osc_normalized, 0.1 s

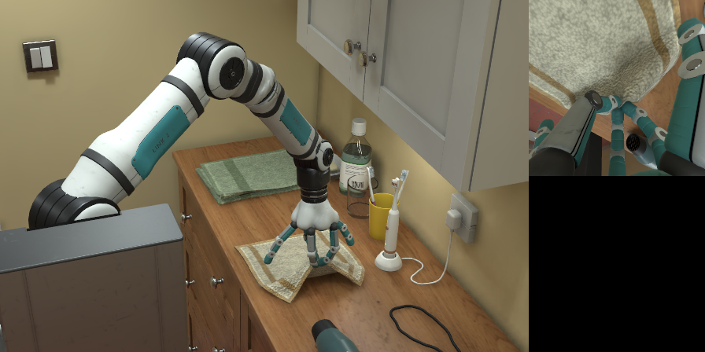R 286 -530 929, -18 0 -98, -98 -4 18, 6, tips 0 -4 143, 103 -34 136, 7 12 144, -7 12 144, -104 -34 136. Camera -1036 70 1982, 82 -29 -50, -33 -94 1

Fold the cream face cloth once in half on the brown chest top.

[0.086, 0.001, 0.032, -0.004, 0.057, 0.001, 1.00, 0.000, 0.000, 0.000, 0.000, 0.000, 0.000, 0.000, 0.000, 0.000, 0.000, 0.000, 0.000, 0.000, 0.000, 0.000]
